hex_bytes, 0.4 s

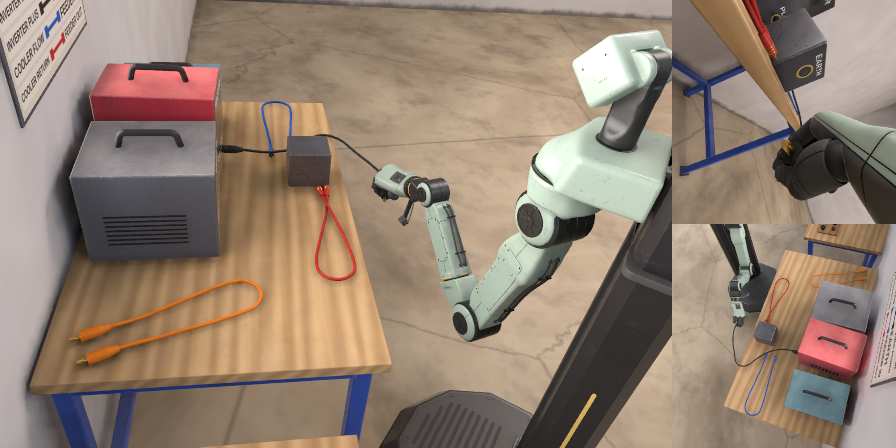R 235 964 1413, 6 79 61, -76 -36 54, 0, tips 23 60 144, 30 69 150, 9 56 144, -13 52 67. Base. Camera 1725, 5 61 79, 100 -8 0

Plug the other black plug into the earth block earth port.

8E975D970800800800FFF800800800800800800800800800800800800800800800
